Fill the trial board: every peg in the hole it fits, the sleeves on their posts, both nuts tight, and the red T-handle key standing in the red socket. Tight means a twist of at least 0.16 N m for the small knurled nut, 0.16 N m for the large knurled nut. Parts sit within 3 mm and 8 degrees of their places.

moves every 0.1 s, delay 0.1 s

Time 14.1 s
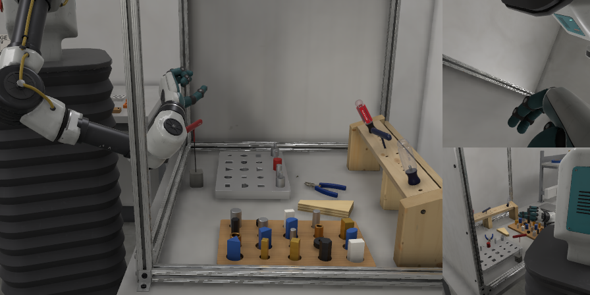C519 R482561558567481571430453554036t515521624i524572625m506573625r490540566l479539560e396554497

hold
R515501501498504506500t500504500i500497500m500497500
R530503500496509511500t500505500i500496500m500495500
R536504497496511514500i500495500
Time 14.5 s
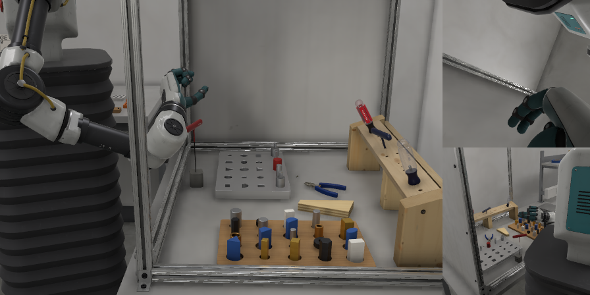C519 R486562558571486569435451557034t515523624i524571625m506571625r490540566l479539560e398554497

R536505494497512514500t500504500i500498500m500498500
R536506492497512514500t501513497i499494499m500495498r500500498l500500498
R535507490498512515500t500503499i500498499m500498499r500500499l500500499
R534507489499512515500t501509498i500494499m500494499r500500498l500500498
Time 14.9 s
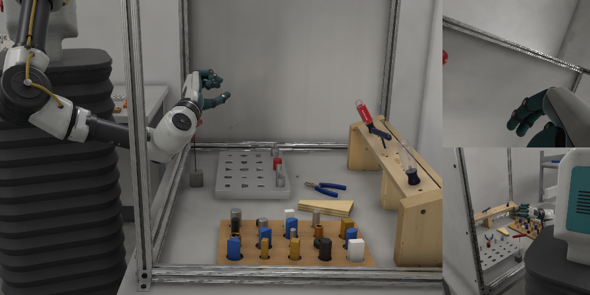C519 R502566554582504557455442568019t516532623i523566625m506566624r490540565l479539559e401554496

R533507487499512515500t499493502i501502501m500502502r500500501l500500501
R531506486500513514500
R529506486500513514500i500504501r500500502
R527506486501512514500
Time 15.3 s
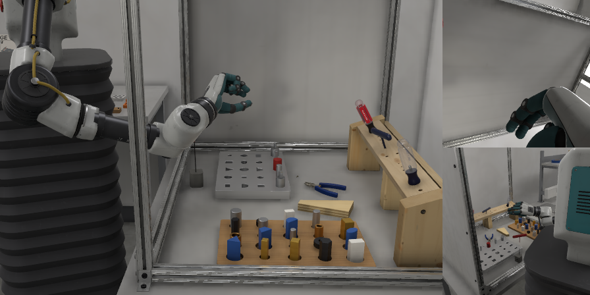C519 R515570548588522542481435574023t515528624i524566625m506567626r490540565l478539559e405553496

R526506485501512514500
R525507484502513514500
R523507483502513513500
R521507482503513513500
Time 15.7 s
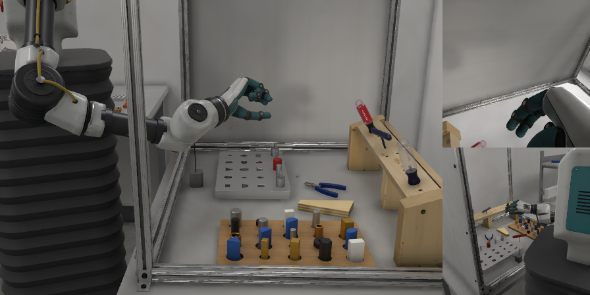C519 R526574540588539527508432573026t515526625i524567626m506567626r490540566l478539560e408553496

R520507481503513513500
R518506482503512513500
R517506482503513513500
R516506481504513513500
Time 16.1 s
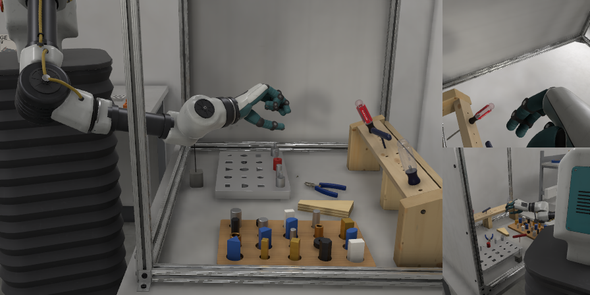C519 R534578531582555514533433566026t515526625i524567626m506567626r490540566l478539560e411552496

R514506481504513512500
R513507482504513512500
R511507482504513512500
R509505481505514512500
